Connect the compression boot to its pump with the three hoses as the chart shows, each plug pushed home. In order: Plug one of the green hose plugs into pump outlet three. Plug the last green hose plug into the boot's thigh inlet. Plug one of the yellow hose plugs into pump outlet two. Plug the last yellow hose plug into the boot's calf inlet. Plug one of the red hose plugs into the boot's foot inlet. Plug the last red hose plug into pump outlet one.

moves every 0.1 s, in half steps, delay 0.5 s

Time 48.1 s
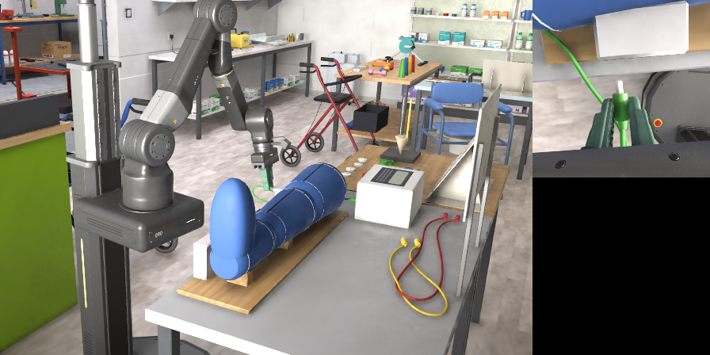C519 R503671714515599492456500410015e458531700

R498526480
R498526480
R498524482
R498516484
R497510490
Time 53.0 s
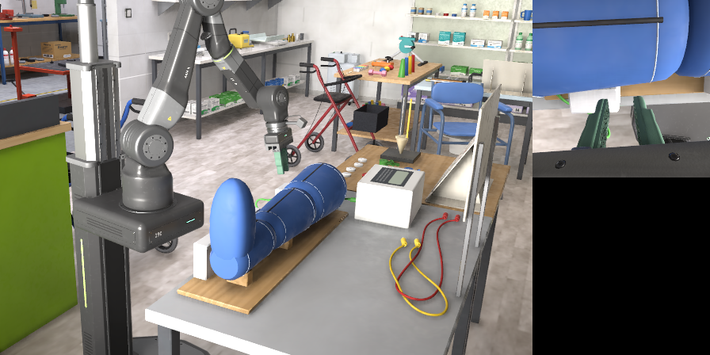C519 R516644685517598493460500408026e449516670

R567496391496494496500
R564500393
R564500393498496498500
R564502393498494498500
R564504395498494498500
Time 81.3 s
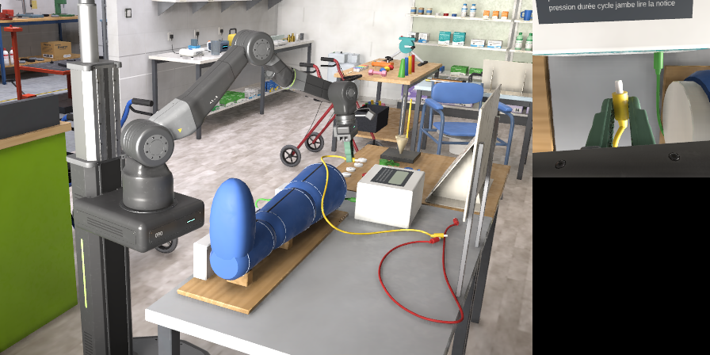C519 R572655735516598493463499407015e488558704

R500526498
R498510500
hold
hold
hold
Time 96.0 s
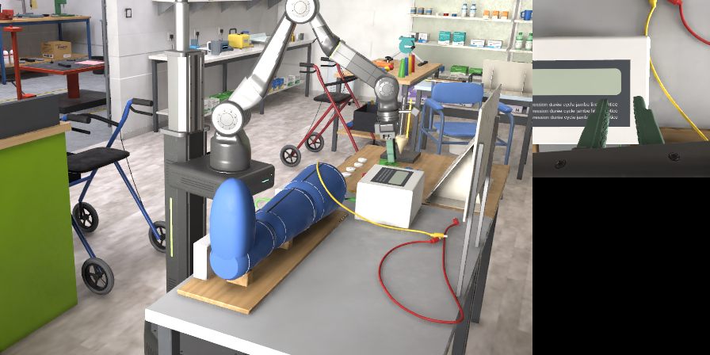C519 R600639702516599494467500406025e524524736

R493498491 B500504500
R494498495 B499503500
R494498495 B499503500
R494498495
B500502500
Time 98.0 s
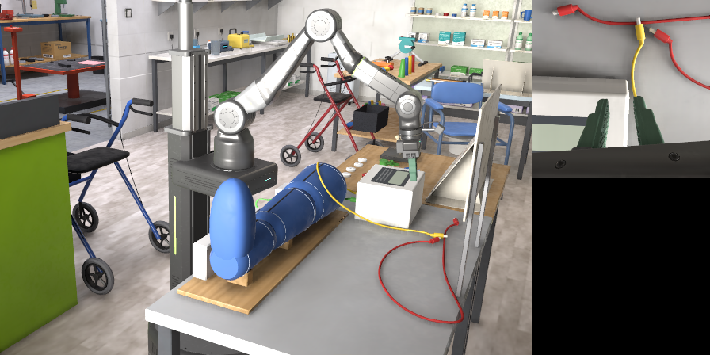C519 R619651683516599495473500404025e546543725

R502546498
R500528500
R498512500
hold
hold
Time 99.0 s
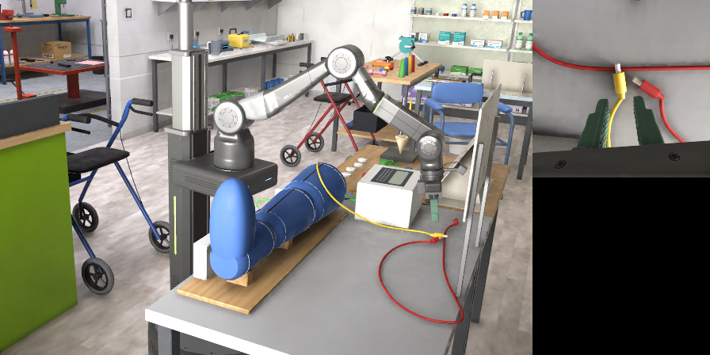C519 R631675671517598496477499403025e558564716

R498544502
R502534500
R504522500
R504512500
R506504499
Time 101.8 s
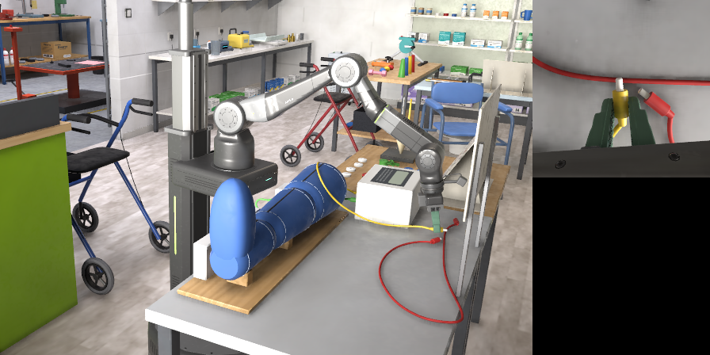C519 R633680670520598496482500402015e559565716

R407426504502504502500
R401432505502506502500
R401434507
R401434507500504502500
R401436505500506502500
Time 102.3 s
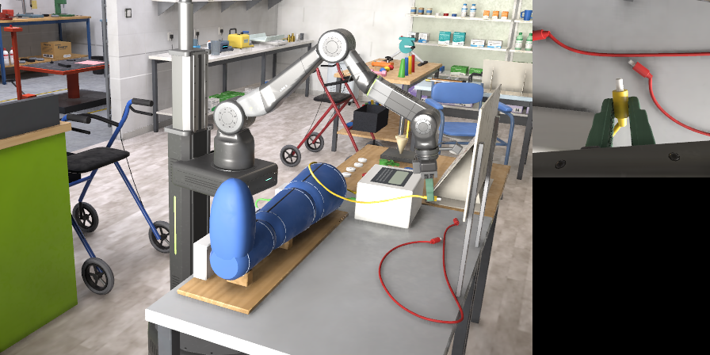C519 R621654671517598496478499402015e545545719

R399436505
R395436506500504502500
R388442508502506502500
R384454509
R382468507500504504500
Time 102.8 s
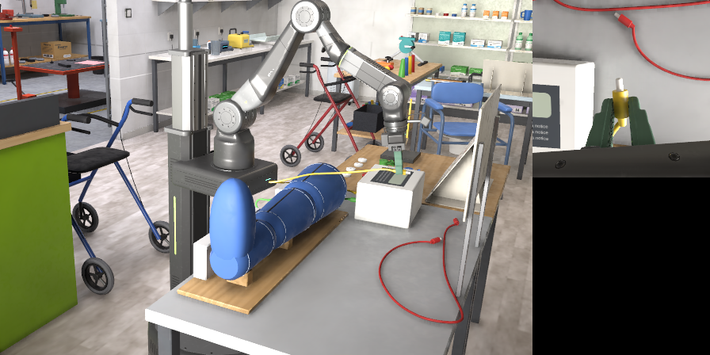C519 R595636672516599495474500404015e523526725

R381480505500506504500
R381492505502506504500
R381502505
R380510507502504502500
R380516507502506504500
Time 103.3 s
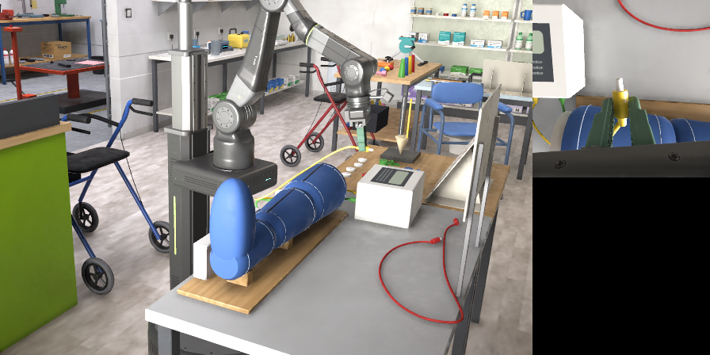C519 R565621674516599495470500405015e498514734

R381518505500506504500
R381518505500504504500
R381518505500504504500
R381522503502504504500
R386532497502506504500
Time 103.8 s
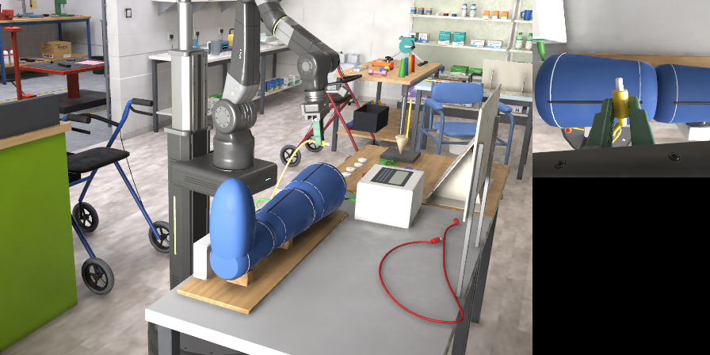C519 R536621676514599495466500406015e484510741

R393544486
R408562474500504502500
R423580465498504502500
R440594457498504500500
R453600452
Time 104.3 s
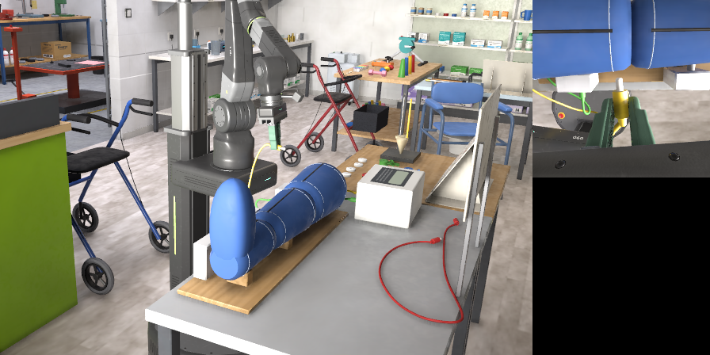C519 R503626677512599495462500408015e474509748

R459600449498502500500
R463596450498502498500
R475588453496502498500
R489580458496502498500
R498568468498502498500
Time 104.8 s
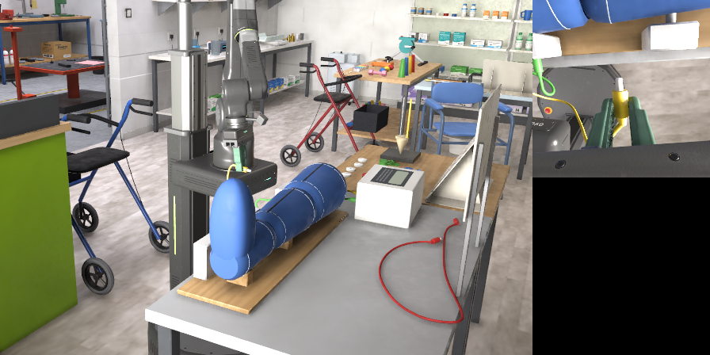C519 R479647669512599495458500409015e477513720

R503556474498502498500
R506538485498500498500
R503524492498500498500
hold
R500502500
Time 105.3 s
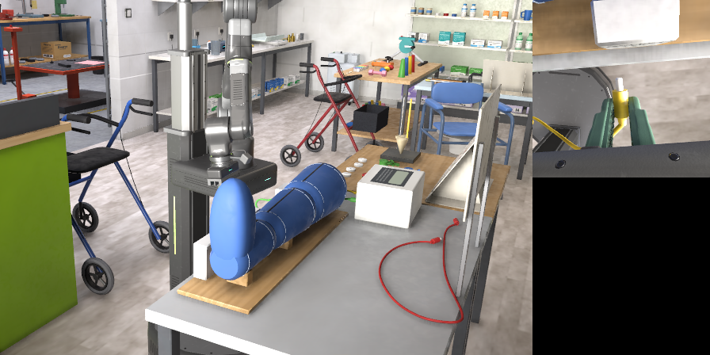C519 R472671656514599493456500410015e477528691

hold
hold
hold
hold
R502498502
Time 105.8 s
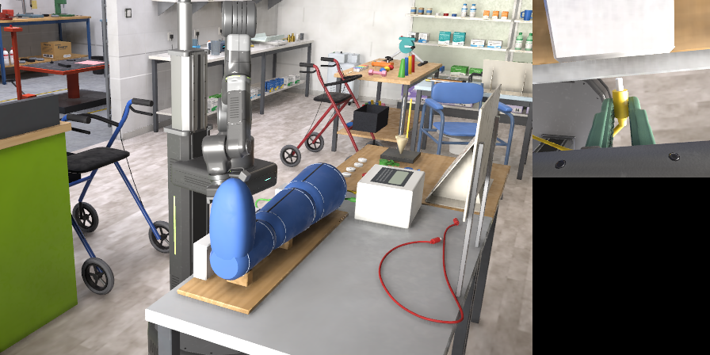C519 R473679653515598492456500410015e477533684

R504498502
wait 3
R504500500
R510500497
R517500492
R521500488
R521500490
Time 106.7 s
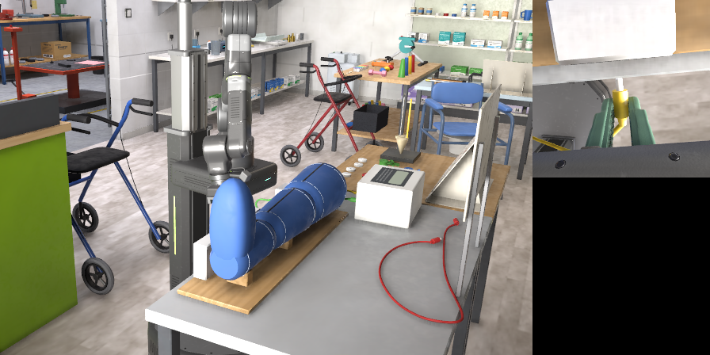C519 R473679653515598492456500410015e477533684

R519498492
R517498492
R519500492
R517500494
R517500492
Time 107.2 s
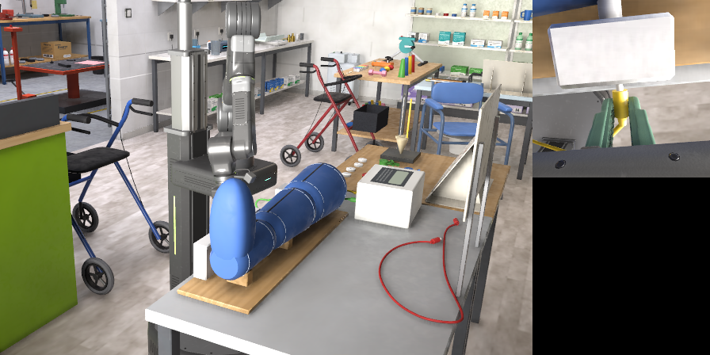C519 R478679651515599492456500410015e480533684

R513500495
hold
R508500499
R504500500
R500500502
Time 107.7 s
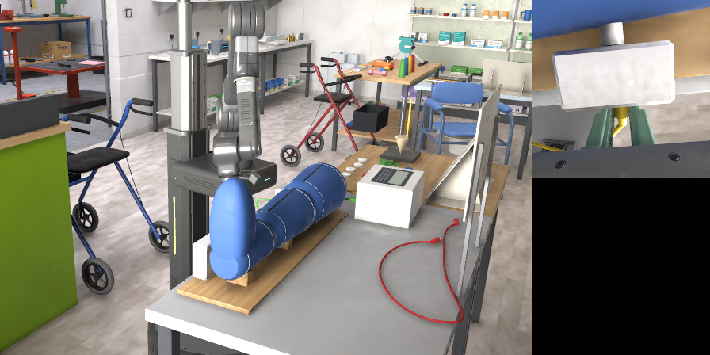C519 R480679649515599493456500410015e482534684

R498500504498500498515
R498500504500500500511
hold
hold
hold
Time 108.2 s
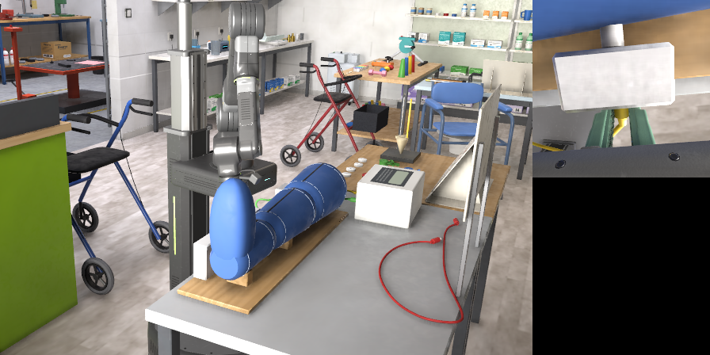C519 R480679649515599492456500410015e482534684

hold
hold
hold
R496488504
R491474507
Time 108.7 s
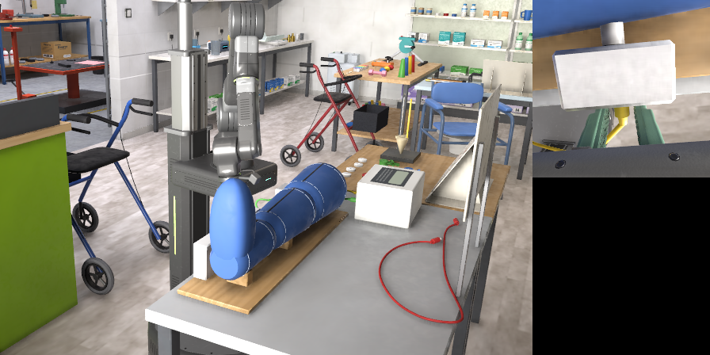C519 R480679649515599492456500410026e482534683

R489450511
R490430513500498500500
R513418513500492500500
R539414510500488500500
R564414507500486500500
R578416503500484500500
R586420504500482500500
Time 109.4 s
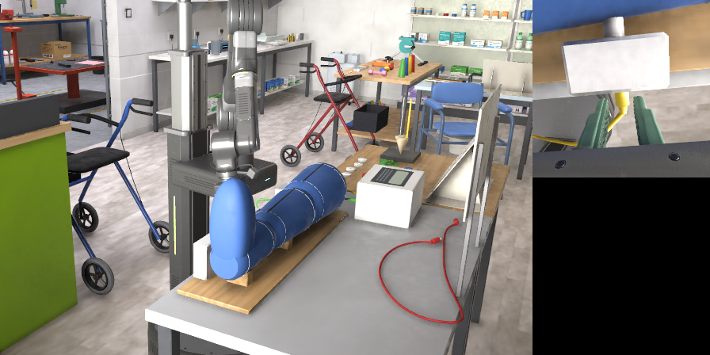C519 R478674650515599492456500410026e480529689

R592428506500482498500
R598440507500480498500
R606452506500480498500
R612468507500478500500
R614482505500478500500
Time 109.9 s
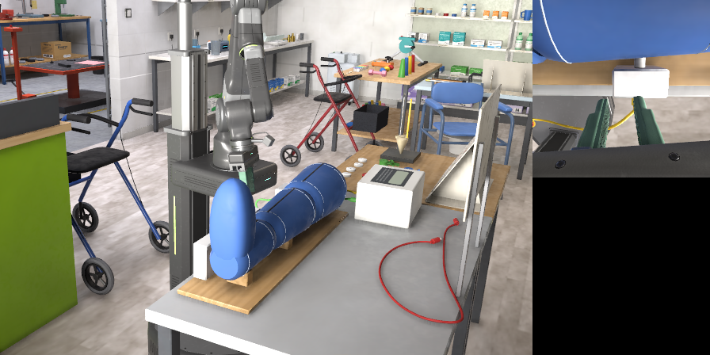C519 R493648652516599494467499405026e483516714

R614494505500478498500
R614498507500476498500
R616498507500476498500
R616498505500478498500
R616502507500478498500
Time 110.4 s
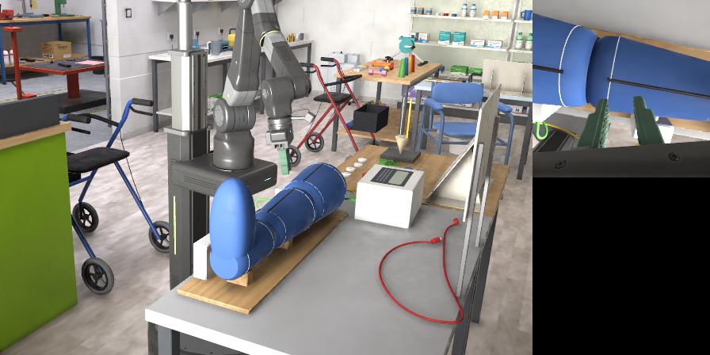C519 R521635654516599497486499401026e491515721

R616508507500476498500
R614518509500476498500
R612526509500478498500
R610536508500480498500
R608542506500480498500
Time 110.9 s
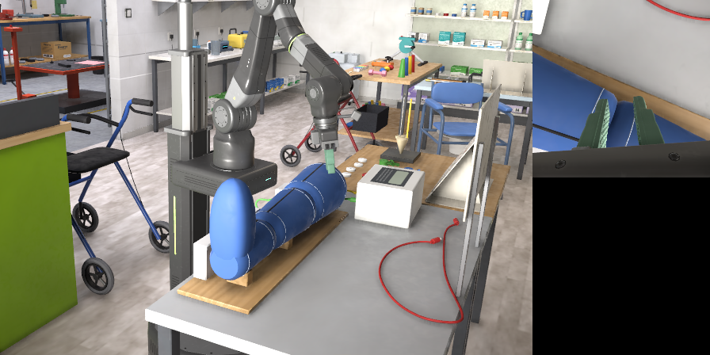C519 R550634655517599500506500400026e503519718

R604550506500480498500
R600556505500480498500
R600560505500480500500
R600562505498480500500
R600562505498480498500
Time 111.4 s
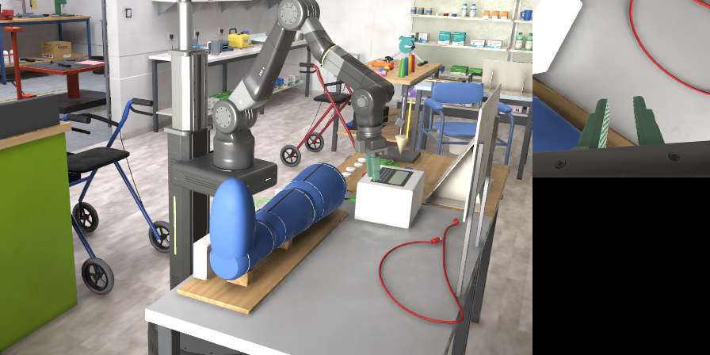C519 R584642657516599505529500404026e526533711

R596560507500482498500
R576564507500486498500
R552566506500490498500
R524552503500494498500
R506534501
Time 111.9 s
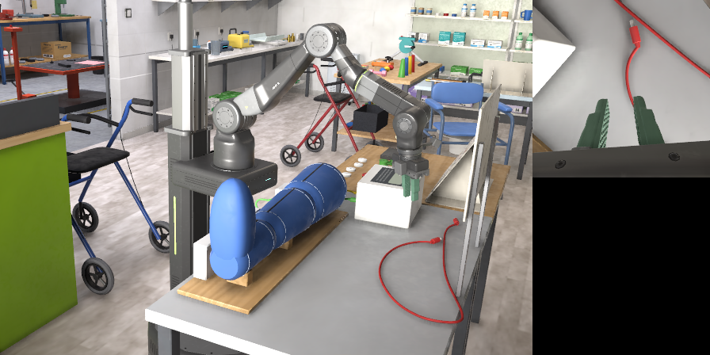C519 R613658658514599508547500412026e547554707

R498514500
R498504500
hold
hold
hold
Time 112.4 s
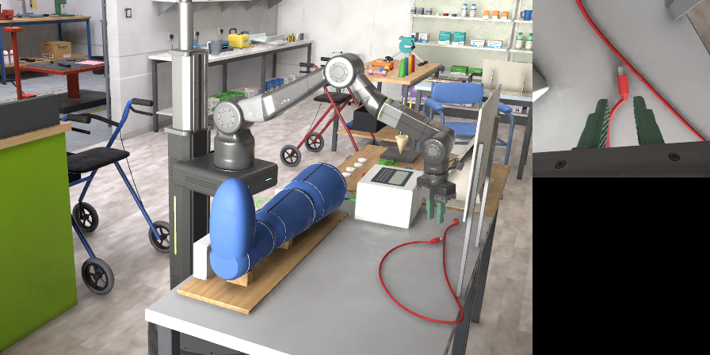C519 R628674659514599510556500417026e557570705

hold
R496498500
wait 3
R498510500500498500500
R500522500500496500500
R502540500500494500500
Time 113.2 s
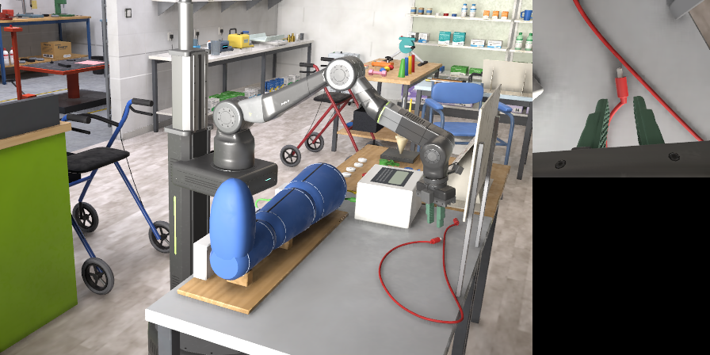C519 R628675659514598510556500417026e557571705

R504550502498492500500
R501550506
R501538506
R502526504500500498500
R500516502
hold
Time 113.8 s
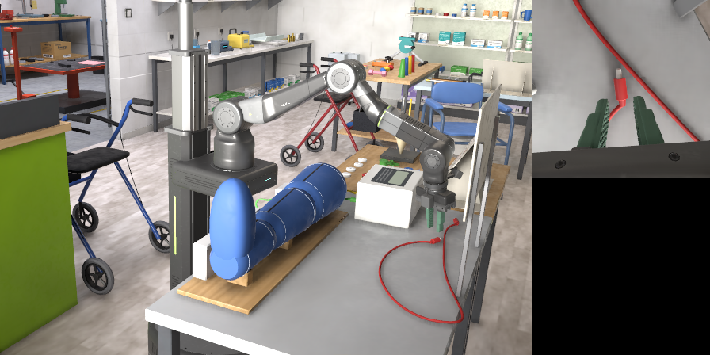C519 R628682659514599510559500419026e559576704

R498500500
R500498500500500500474
hold
hold
hold
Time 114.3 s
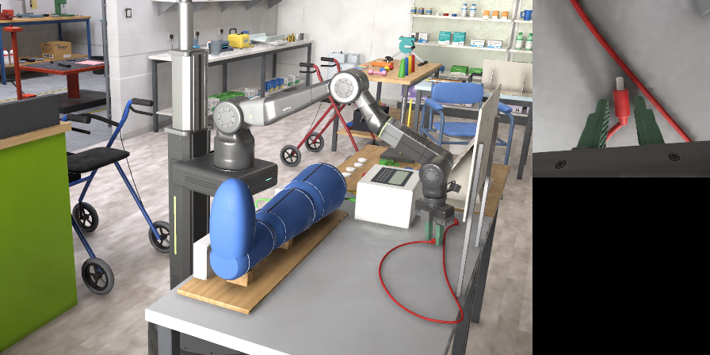C519 R629690660514598510560499420026e561580704

hold
hold
R494482499500502500500
R486464498500504500500
R476436495500506500500
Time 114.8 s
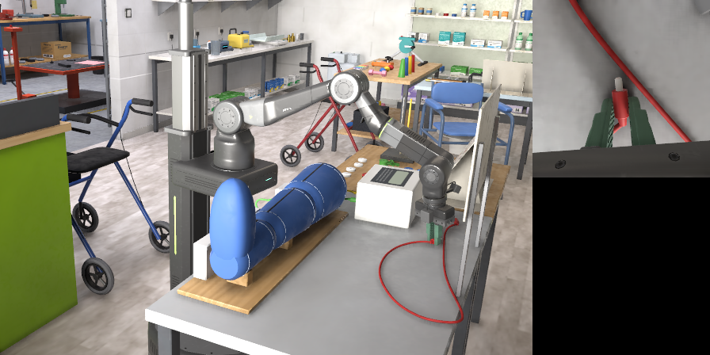C519 R629690660514598510560500420014e561581704

R466416494500506500500
R457406489500508500500
R450408482500512500500
R437416471502514502500
R424424461502514502500
R413436452500516500500
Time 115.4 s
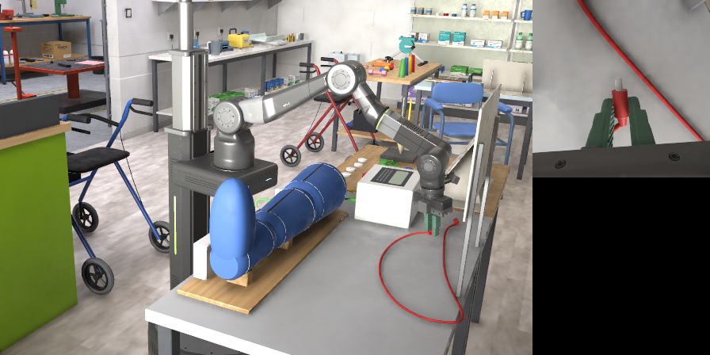C519 R625678659515598509557499418014e556570705

R405446447500518500500
R402454443500520502500
R404458441500520502500
R404456443500518500500
R402454445500518500500
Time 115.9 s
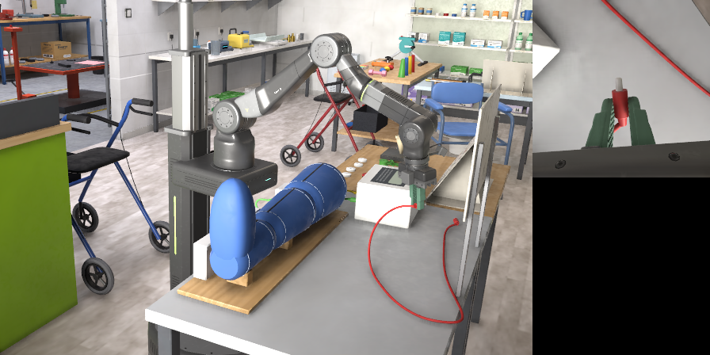C519 R607656650516598508545499411014e541550703

R400454444500520502500
R400454444500520502500
R395456448500518500500
R390462455500520500500
R387468463500520502500
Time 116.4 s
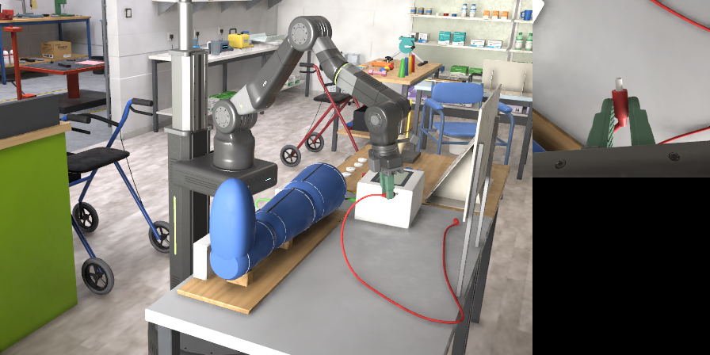C519 R580644634517598505528500404014e525540698

R385474471500520504500
R382480479500522502500
R379484486498522502500
R378490496500520504500
R379496504500520504500
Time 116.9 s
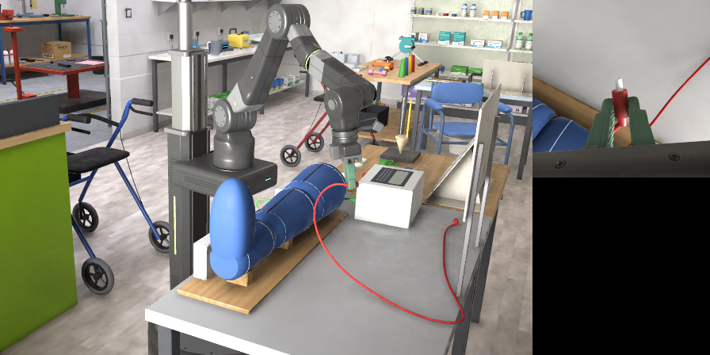C519 R551633620518598502510500400014e509532696

R380498507500522502500
R380498509500522502500
R377500506502520502500
R373506502500520502500
R375520498500520502500
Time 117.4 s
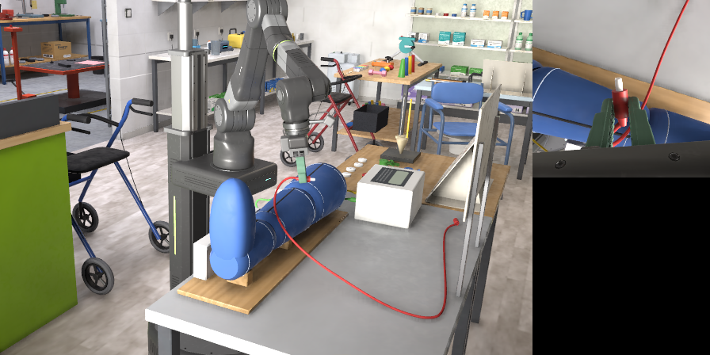C519 R517630617516599498490500401014e493526698

R380534494500518502500
R390552490500514502500
R401566485500512500500
R412578480500512500500
R420586477498510500500
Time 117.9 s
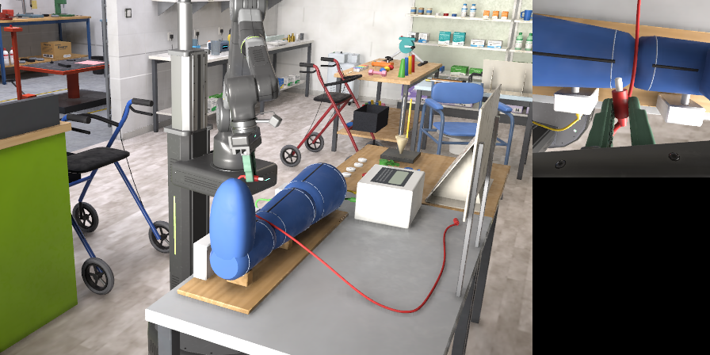C519 R483632617515599495470500404014e479523698

R430590476498508500500
R440588475498506500500
R457584471498504500500
R475576469498502500500
R487564472
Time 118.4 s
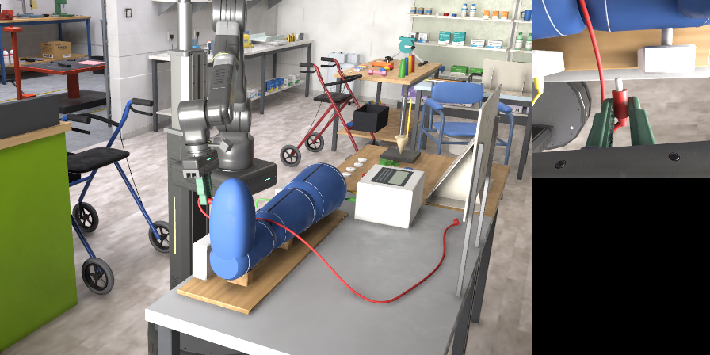C519 R457652612515599494459500409014e468533684

R495552475
R500536482
R501522488
hold
R500502500
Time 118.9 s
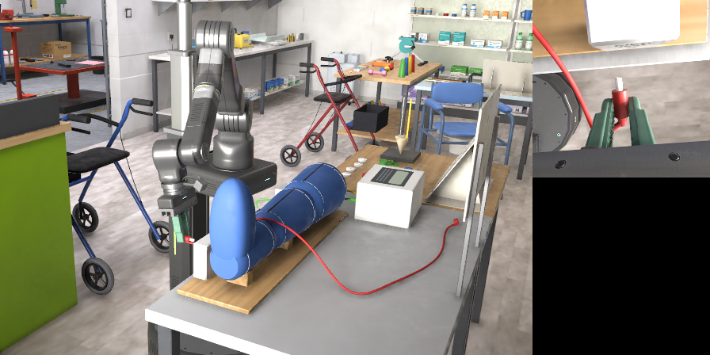C519 R446674604516598492456500410014e461548669

hold
hold
hold
hold
R502498502
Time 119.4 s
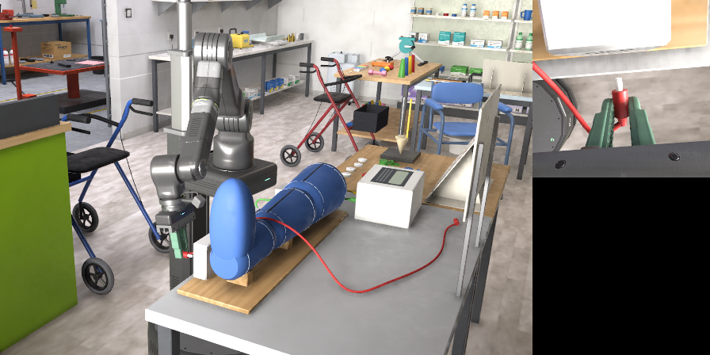C519 R446680601516598492456500410014e460553665

hold
R502498504
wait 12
R506498499
R513498495500502502500
R521498492502500504500
R527500491502500504500
R525500491
R521498492
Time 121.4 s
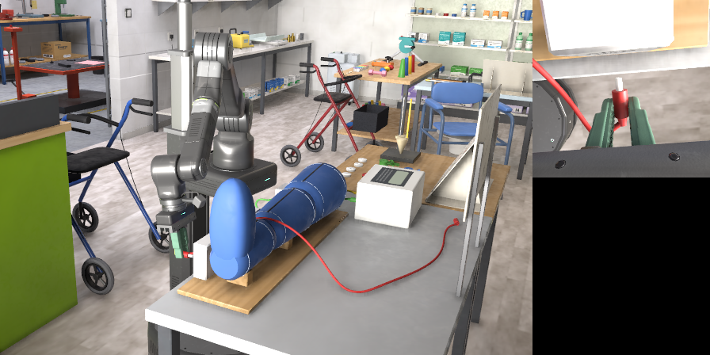C519 R447680601516598492456500410014e461553665

R519496494
R521498492
R519498492
R519498492
R515498494
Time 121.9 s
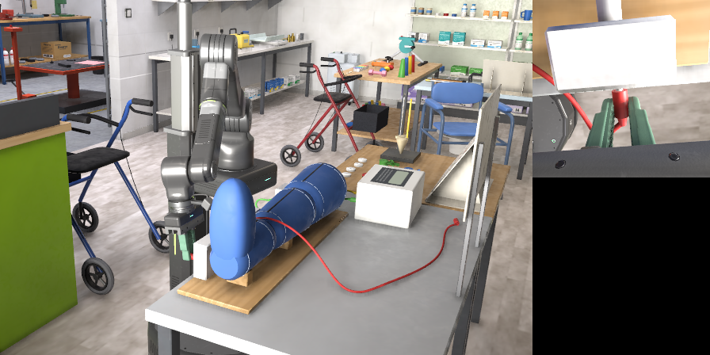C519 R452680599513599493456500410015e465554664

R513498495
R508498497
R504498498
R502498500
R500496502498500498514
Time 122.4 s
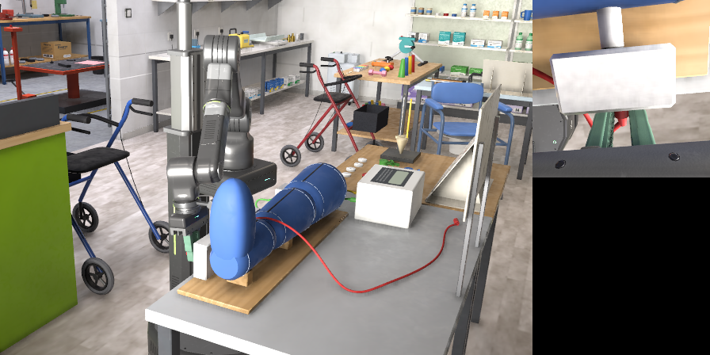C519 R455680598512599494456500410014e467555663

R500496502498500498511
hold
hold
R500498502
hold
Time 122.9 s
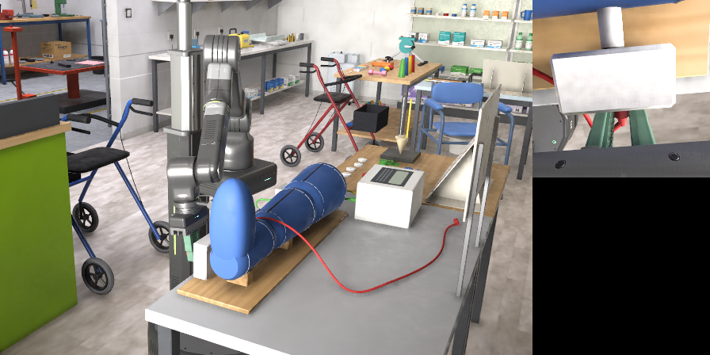C519 R455680598512599493456500410014e467554663

hold
hold
hold
R496486504
R491470507
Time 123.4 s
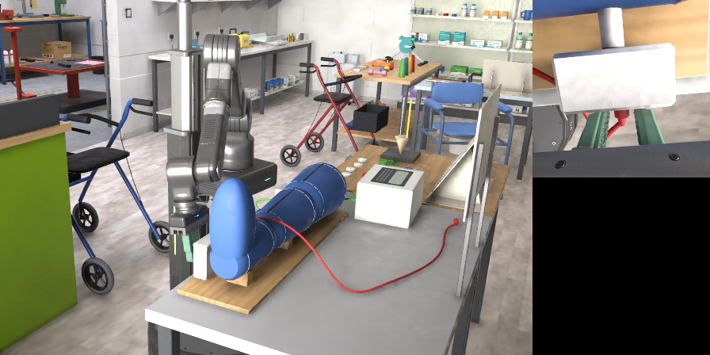C519 R455679597513599493456499410025e466554664

R485448512500498498500
R484430516498498496500
R496410518498496498500
R514398520500492498500
R534390520500490500500
R546390523500488500500
R559396529500486500500
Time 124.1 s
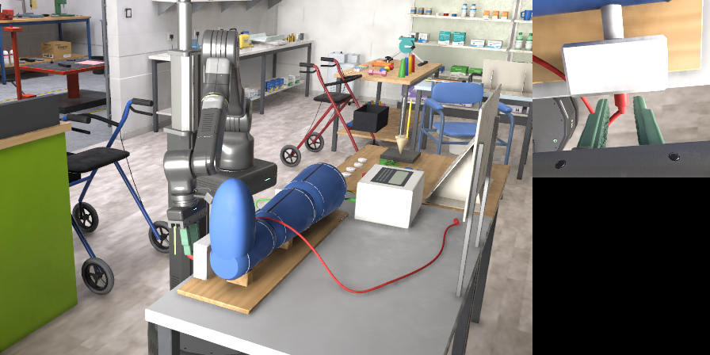C519 R452671599514599493457500410025e464548669

R568408536500482500500
R582426543502478500500
R593444549502476498500
R603466550500476498500
R609484553500474500500
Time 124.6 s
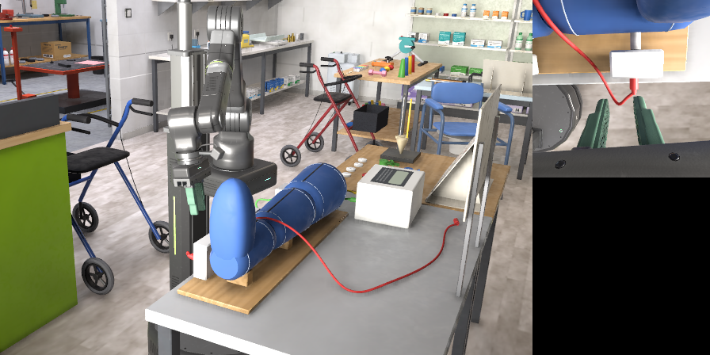C519 R460643604516598493465499406025e470532685

R611494555500472500500
R610496557500474498500
R608494559500474498500
R608494559500474500500
R609496555500474500500
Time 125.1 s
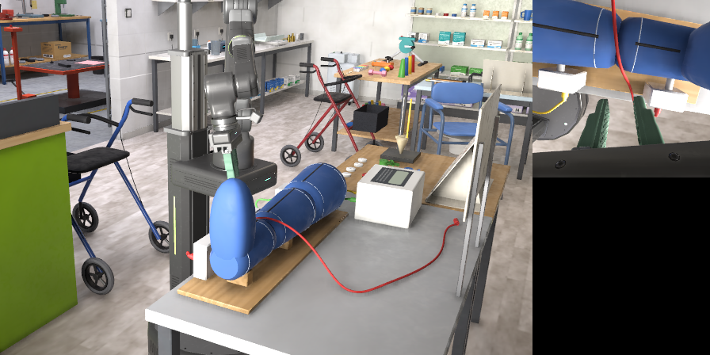C519 R485628616517598497485499401025e480522700

R609498553500472498500
R607498552500472498500
R605498554500474500500
R605500554500474500500
R607500552502474498500
